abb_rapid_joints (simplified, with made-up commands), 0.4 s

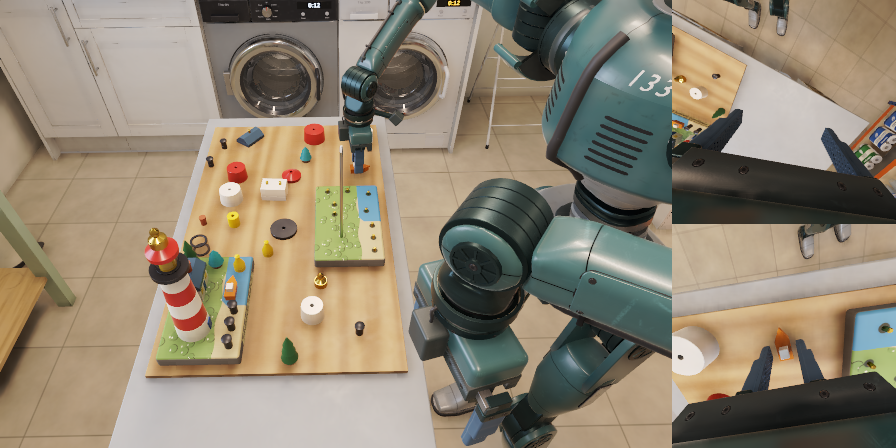R joints 89 87 -126 114 73 -56 42, 301 -422 886, -1 0 -100, 17 99 0, 34. L joints 124 53 -118 111 -71 84 -128, 420 240 1149, 0 0 -100, 0 100 0, 110. Torso joints 504. Base. Camera 582 422 1595, -18 -67 -72, -96 27 -1
T_ROB_R: MoveAbsJ [88.6,86.5,-126.1,113.7,72.9,-56.5,42.1], v10, fine, tool0;
T_ROB_R: g_MoveTo 33.6;
T_ROB_L: MoveAbsJ [124.0,52.8,-117.6,111.0,-71.3,83.6,-127.6], v10, fine, tool0;
T_ROB_L: g_MoveTo 110.0;
Set_torso [503.8];
Set_base [0.0,0.0,0.0];

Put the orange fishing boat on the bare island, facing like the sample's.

T_ROB_R: MoveAbsJ [87.3,85.3,-126.7,112.7,72.3,-54.6,42.7], v30, fine, tool0;
Set_base [-0.1,-0.1,0.0];
